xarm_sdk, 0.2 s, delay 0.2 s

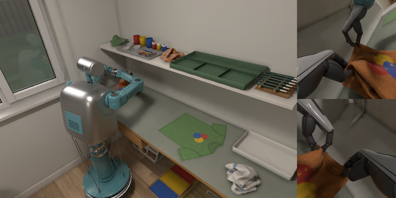R 650 81 984, 39 5 -92, 91 12 39, 0, tips 12 46 122, 22 53 125, 5 57 127. L 663 206 962, 24 -30 -92, -59 71 -38, 0, tips 21 -45 121, 23 -61 126, 5 -58 125. Base. Camera -763 -1158 1875, 69 50 -52, 54 -83 -9
right.set_servo_cartesian([650.3, 80.9, 984.1, 157.1, 0.2, 97.4])
right.set_gripper_position(0)
right.move_thumb(12.1, 45.9, 121.6)
right.move_index(21.6, 52.6, 124.8)
right.move_middle(5.5, 57.3, 127.1)
left.set_servo_cartesian([662.8, 205.7, 961.7, -157.4, -0.3, -140.5])
left.set_gripper_position(0)
left.move_thumb(20.9, -44.9, 121.5)
left.move_index(22.5, -61.2, 125.9)
left.move_middle(4.9, -57.7, 124.9)
base.move(0.0, 0.0, 0.0)

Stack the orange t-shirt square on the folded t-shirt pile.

right.set_servo_cartesian([698.7, 79.3, 926.0, 162.6, 0.2, 94.0])
right.move_thumb(20.0, 78.0, 102.2)
right.move_index(19.3, 28.1, 111.4)
right.move_middle(5.1, 39.7, 117.6)
left.set_servo_cartesian([712.0, 206.6, 916.6, -158.9, 0.1, -143.5])
left.move_thumb(20.8, -75.0, 102.6)
left.move_index(19.0, -32.4, 111.8)
left.move_middle(4.8, -45.0, 118.6)
base.move(0.0, -0.1, 0.0)
